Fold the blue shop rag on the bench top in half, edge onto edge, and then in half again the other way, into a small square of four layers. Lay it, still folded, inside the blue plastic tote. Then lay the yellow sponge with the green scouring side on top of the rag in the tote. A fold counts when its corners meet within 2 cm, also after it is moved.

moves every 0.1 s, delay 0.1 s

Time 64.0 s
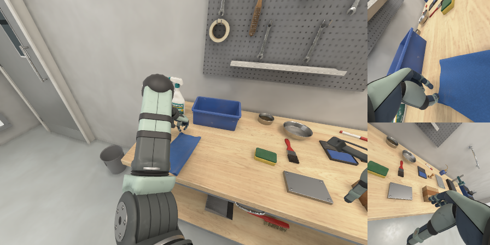C537 R606584294500600500590500544080t513490603i518589604m503590605r489590602e569529217 L501635408492600506413496450007t513475604i513446605m505463561r491466555e485545342

L499500501498482500500m500500501
L499500502499482500500
L498500502499482499500
L499500501499482499500
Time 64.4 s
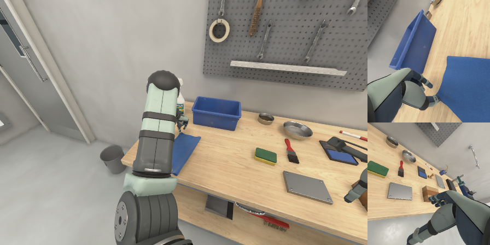C537 R606584294500600500590500544080t513490603i518589604m503590605r489590602e569529217 L500635409491600501430494429011t513477604i513444605m505463562r492466555e489542340

L499500501499482499500
L499500501499482499500
L498500501498482499500
L498501501498482499500
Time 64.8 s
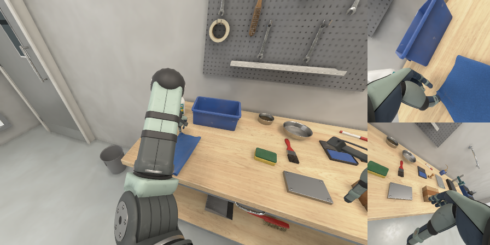C537 R606584294500600500590500544080t513490603i518589604m503590605r489590602e569529217 L500636410493600496453494412012t513477604i513444605m505463562r492466555e492540338

L499501501499481499500
L499500501499481499500
L498500501499482499500
L498500501499482499500
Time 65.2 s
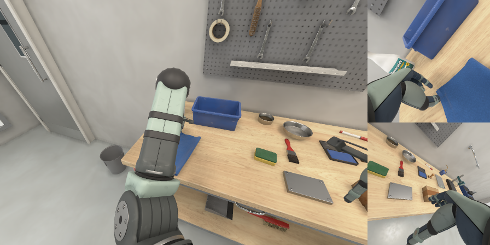C537 R606584294500600500590500544080t513490603i518589604m503590605r489590602e569529217 L500637411496600492479492402012t513477604i513444605m505463562r492466555e496540337

L498501501498482499500
L499501502498482499500
L499501501499482499500
L498500501499482499500
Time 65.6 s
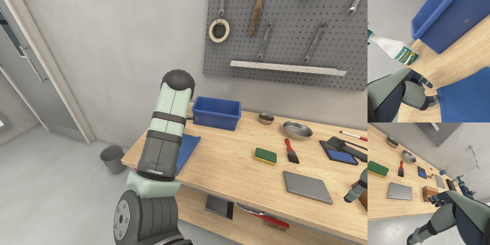C537 R606584294500600500590500544080t513490603i518589604m503590605r489590602e569529217 L499638412500599489507489401012t513477604i513444605m505463562r492466555e499541337

L499500500499486499500
hold
hold
hold
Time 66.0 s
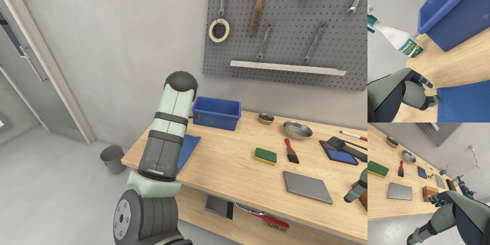C537 R606584294500600500590500544080t513490603i518589604m503590605r489590602e569529217 L499638412503599488523488403012t513477604i513444605m505463562r492466555e501542338

hold
hold
L500498500
hold
